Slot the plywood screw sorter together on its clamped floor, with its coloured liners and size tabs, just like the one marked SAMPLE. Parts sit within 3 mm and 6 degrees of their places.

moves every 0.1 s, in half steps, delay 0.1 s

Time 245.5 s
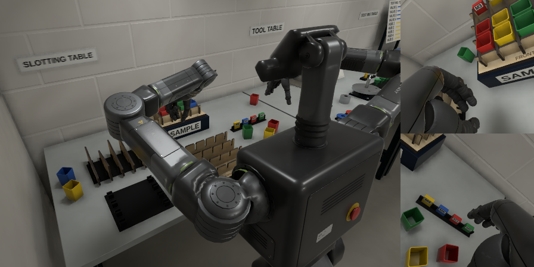C532 R579608494500600500445500584096t515488623i521606624m504606625r487607622l472604602e663564438 L475616464495600495587502451014t515468624i524438625m506438625r490460566l479461560e453573389

L443516508497462502500
L444520505497462502500
L443518501496462500500
L447518499496462500500e516502514
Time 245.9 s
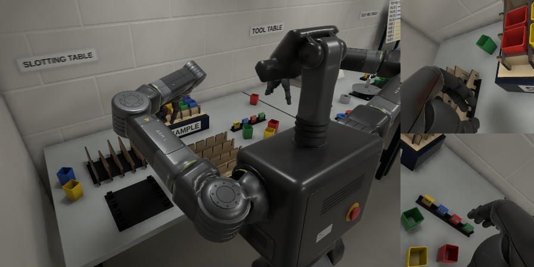C532 R579608494500600500446500584096t515488623i521606624m504606625r487607622l472604602e663564438 L464620466496599490597502475014t515468624i524438625m506438625r490460566l479461560e456575392

L447520496496462500500e519494514
L448520493496462500500
L449520490494462499500
L448518486494462499500
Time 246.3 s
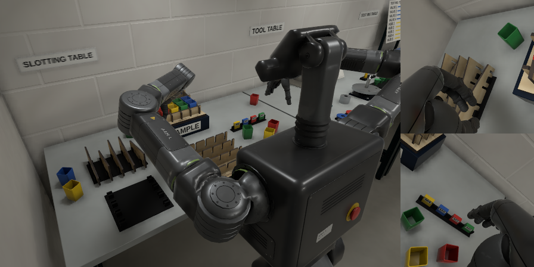C532 R579608494500600500445500584096t515488623i521606624m504606625r487607622l472604602e663564438 L452625464500599486600501506014t515468624i524438625m506438625r490460566l479461560e459576395

L449520483494462499500
L449520480497462499500
L452522481497462499500
L452522481496462498500
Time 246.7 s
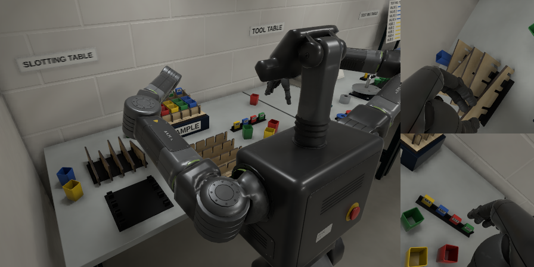C532 R579608494500600500446500584096t515488623i521606624m504606625r487607622l472604602e663564438 L443629461505599484596500529014t515468624i524438625m506438625r490460566l479461560e460581397

L453524483496464498500
L455526482496466498500
L466532484496474498500
L478530488497482499500
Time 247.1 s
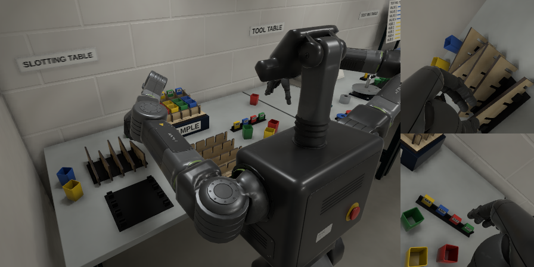C532 R579608494500600500446500584096t515488623i521606624m504606625r487607622l472604602e663564438 L435635459511598482586499550014t515468624i524438625m506438625r490460566l479461560e464587401

L488518493
L495504496
hold
hold
L501512497502498499500
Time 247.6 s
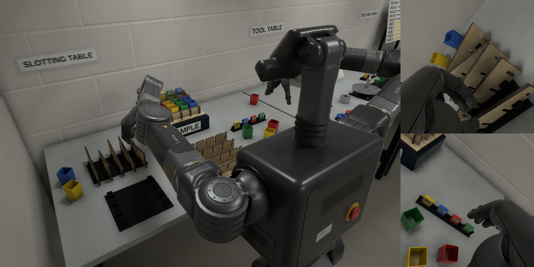C532 R579608494500600500446500584096t515488623i521606624m504606625r487607622l472604602e663564438 L433637458511598482584500554014t515468624i524438625m506438625r490460566l479461560e466589402

L502524496
L502530496
L500528496
L500528496
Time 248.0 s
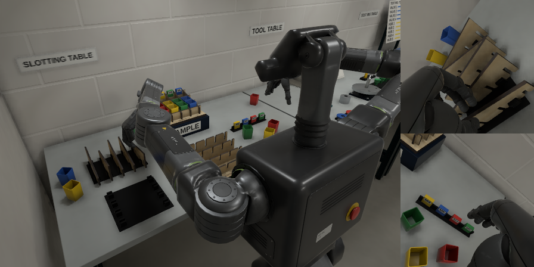C532 R579608494500600500445500584096t515488623i521606624m504606625r487607622l472604602e663564438 L434642458512598483584499554014t515468624i524438625m506438625r490460566l479461560e465592402

L498526497
L499514498501500502500
hold
hold
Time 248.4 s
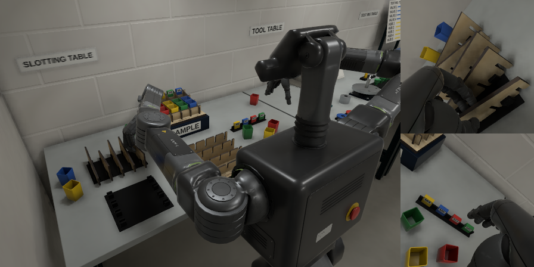C532 R579608494500600500446500584096t515488623i521606624m504606625r487607622l472604602e663564438 L434647458511598483584500554014t515468624i524438625m506438625r490460566l479461560e465594402

L500498496
hold
hold
Lt500495500i500504500m500505500
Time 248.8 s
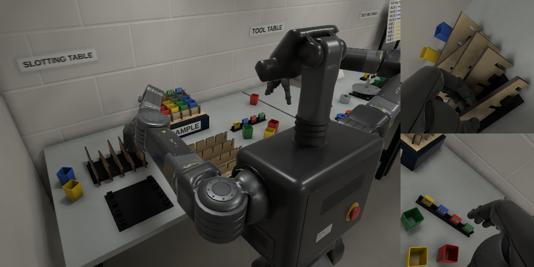C532 R579608494500600500445500584096t515488623i521606624m504606625r487607622l472604602e663564438 L434647458511598483584500554014t515468624i524438625m506438625r490460566l479461560e465594402

hold
Lt500495500i500504500m500505500
Lt500495500i500504500m500505500
Lt500495500i500504500m500505500
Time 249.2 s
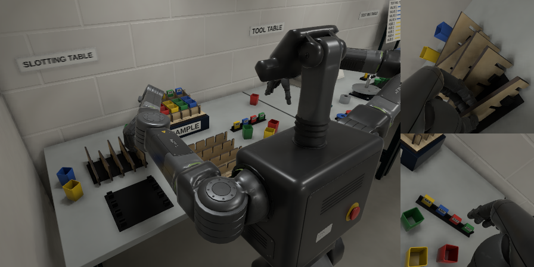C532 R579608494500600500445500584096t515488623i521606624m504606625r487607622l472604602e663564438 L434647458511598483584500554004t515463625i524443625m506444626r490460566l479461560e465594402

Lt500500499i500505500m500500499
Lt501494498i499502499m500503498
L501498497t502484494i498505497m500507496r500500498l500499498
L501484497t503475490i497509496m499511495r500500497l501500497
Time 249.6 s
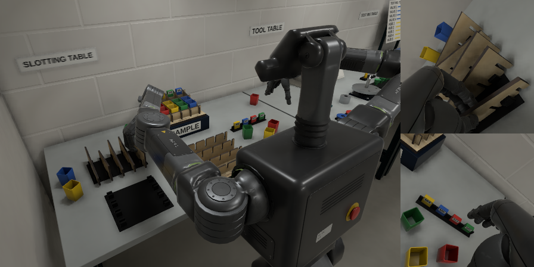C532 R579608494500600500445500584096t515488623i521606624m504606625r487607622l472604602e663564438 L434647458511598483584500554002t515462624i524445625m507445625r490460566l479461559e465594402

L499460498t503475489i498510495m499512494l501500497
L498436497i498511496r500500497l501500497
L501422497t503477490r500500497
L500416496l500500498e516450506
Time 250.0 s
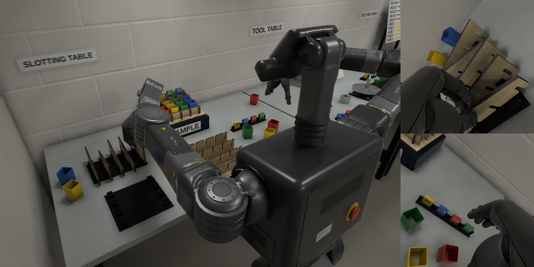C532 R579608494500600500446500584096t515488623i521606624m504606625r487607622l472604602e663564438 L434636458511598483584500554000t515460624i524444625m507445625r490460562l479461555e465588402

L501414497r500500497l500500498e526450511
L504422500500504500500e527450504
L516438502500514500500r500499497l500499498
L524454504500524500500
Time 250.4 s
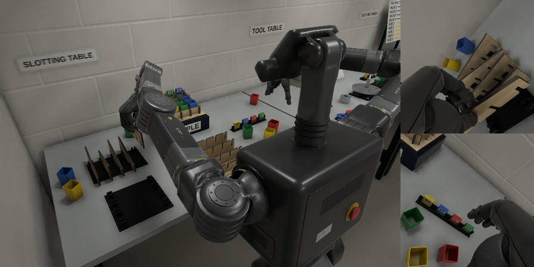C532 R579608494500600500445500584096t515488623i521606624m504606625r487607622l472604602e663564438 L435621459510598483586500551000t515460624i524445625m507445625r490460559l479460553e469578402

L533474507500532500500
L539488508500536500500r500499499l500499499
L543494511500540500500
L543498511500540500500
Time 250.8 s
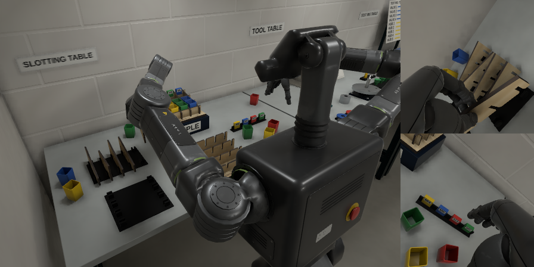C532 R579608494500600500445500584096t515488623i521606624m504606625r487607622l472604602e663564438 L442618461506598480596500528000t515460624i524445625m507445625r490459557l478459552e464573398

L543498511500540500500r499499499l500499499
L543500511500542500500
L543500511500542500500
L543500511500540500500e495482484
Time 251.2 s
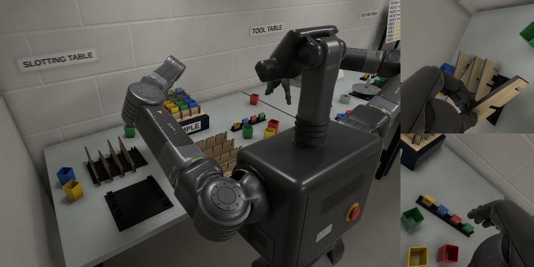C532 R579608494500600500445500584096t515488623i521606624m504606625r487607622l472604602e663564438 L451618463499598479600501500000t515460624i524445625m507445625r490458556l478458551e461570395

L544498509502540499500
L544498509502540499500
L543498508500540500500
L541498509500540500500
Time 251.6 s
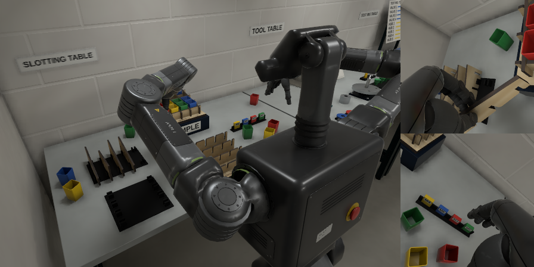C532 R579608494500600500445500584096t515488623i521606624m504606625r487607622l472604602e663564438 L460618466493598480596501471000t515460624i524445625m507445625r490458556l478458551e460567393

L543498508502540499500
L542500506502542499500
L543500503500540500500
L543500503501540502500e496494493
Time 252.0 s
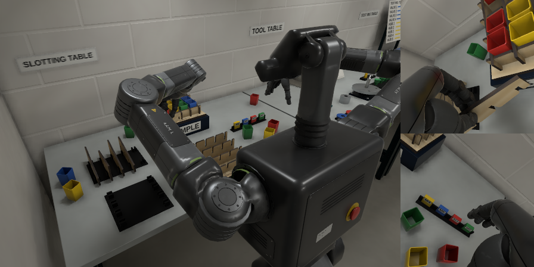C532 R579608494500600500445500584096t515488623i521606624m504606625r487607622l472604602e663564438 L468619468488598483584501445000t515460624i524445625m507445625r490458556l478458551e459567391

L544498502503540501500e495492492
L546500501502542499500e492496491
L545498500502542499500e492496491
L544500498500540500500
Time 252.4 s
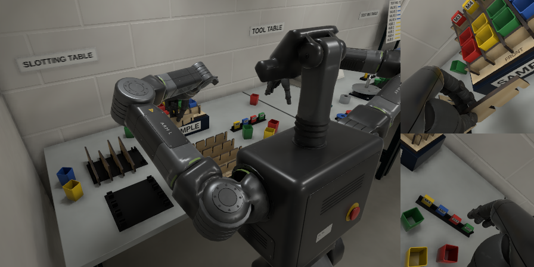C532 R579608494500600500446500584096t515488623i521606624m504606625r487607622l472604602e663564438 L477619469483598488564502424000t515460624i524445625m507445625r490458556l478458551e457565389

L544498498500540500500
L546500497500540500500
L544500495502542499500
L546500494502542499500
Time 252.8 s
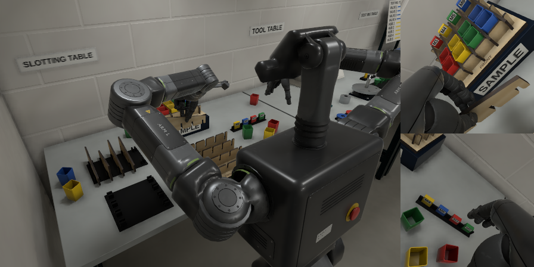C532 R579608494500600500445500584096t515488623i521606624m504606625r487607622l472604602e663564438 L487619469480598494540502408000t515460624i524445625m507445625r490458556l478458551e455566388

L543500493502540499500
L545500492502540499500e494500494
L546500490500542500500
L547500488500542500500
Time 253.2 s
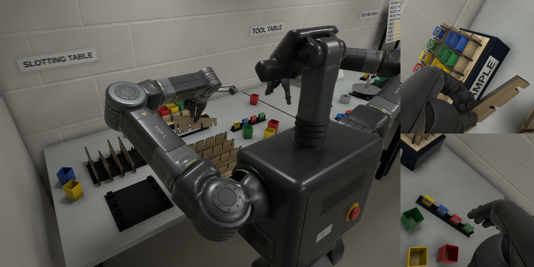C532 R579608494500600500445500584096t515488623i521606624m504606625r487607622l472604602e663563438 L496619469479598500512503401000t515460624i524445625m507445625r490458556l478458551e454566386

L545502488502540499500
L545500488502540499500
L543500486502540499500
L548502486502540499500
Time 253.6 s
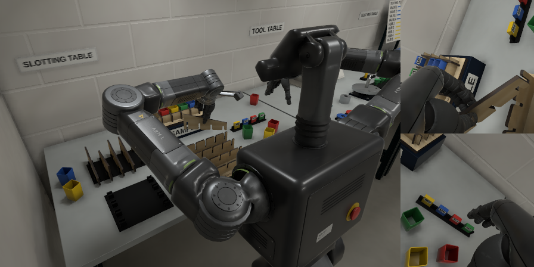C532 R579608494500600500445500584096t515488623i521606624m504606625r487607622l472604602e663563438 L505620467480598507484503401000t515460624i524445625m507445625r490458556l478458551e452569386

L547500484502540499500
L547500484500542500500e498508501
L545500485500542500500e500508504
L536500489502532499500e502508506
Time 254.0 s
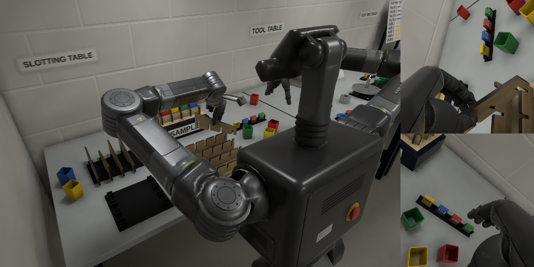C532 R579608494500600500445500584096t515488623i521606624m504606625r487607622l472604602e663563438 L515621465483598512456504410000t515460624i524445625m507445625r490458556l478458551e451571386

L519498492
hold
hold
hold
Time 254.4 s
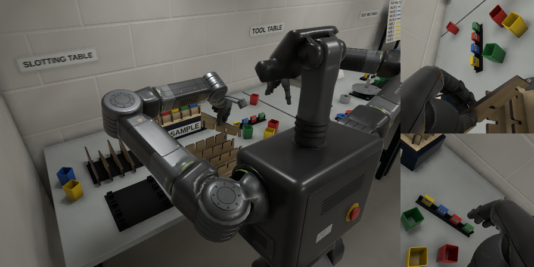C532 R579608494500600500445500584096t515488623i521606624m504606625r487607622l472604602e663564438 L518621464484598514450504414000t515460624i524445625m507445625r490458556l478458551e451572387

L518500491500516500500
L536502486500532500500
L548502486500542500500t502478491r500499499
L546502487500542500500
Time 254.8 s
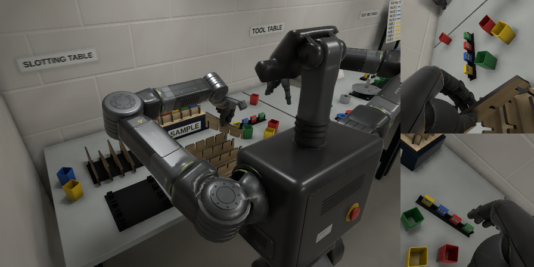C532 R579608494500600500445500584096t515488623i521606624m504606625r487607622l472604602e663564438 L524621462487598516435504424000t515460624i524445625m507445625r490458556l478458551e452574388

L543504486502540499500
L541508486502536499500
L533518488501528497500
L523522492499520498500
